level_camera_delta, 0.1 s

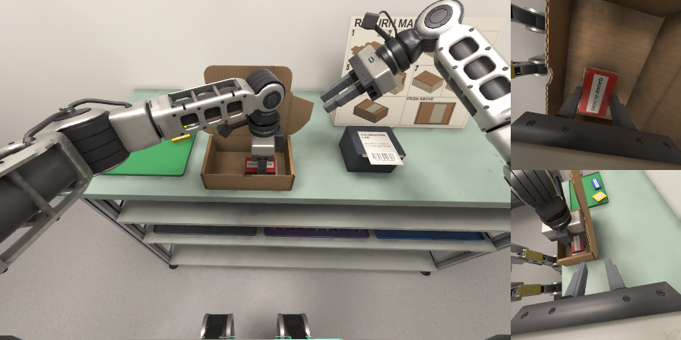R 168 272 418, -71 71 2, 2 0 100, 32. L 17 413 346, 0 100 0, 2 0 100, 49. Base. Head 0 52. Camera 444, 0 78 62, 100 0 0

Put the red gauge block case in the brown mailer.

R500500500 L500500500500500500515 B500500500 E501500
